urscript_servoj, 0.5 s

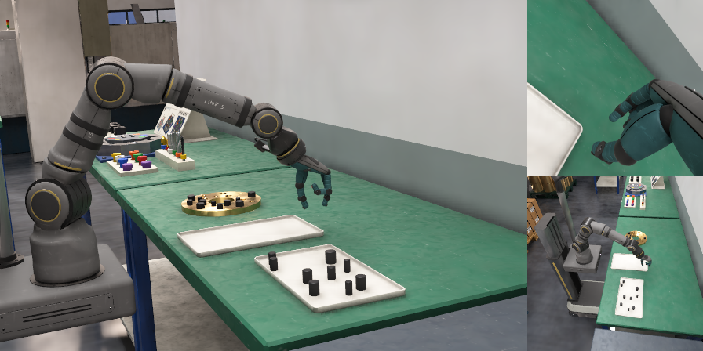R joints 35 23 23 93 -2 29 -10, 573 -119 81, 0 0 -100, 100 -8 0, 19, tips 13 17 104, 13 61 106, 5 37 62. Torso joints 476. Base. Camera -62 -1412 441, 37 91 -20, 92 -38 -5
servoj([0.6146, 0.4026, 0.3953, 1.6225, -0.0427, 0.5092, -0.1811])
rq_move(195)
set_thumb([0.013, 0.017, 0.104])
set_index([0.013, 0.061, 0.106])
set_middle([0.005, 0.037, 0.062])
set_torso([0.476])
set_base([0.000, 0.000, 0.0000])

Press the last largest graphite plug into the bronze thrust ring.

servoj([0.8728, 0.4754, 0.4272, 1.5459, 0.0060, 0.5387, -0.3283])
rq_move(194)
set_index([0.013, 0.062, 0.106])
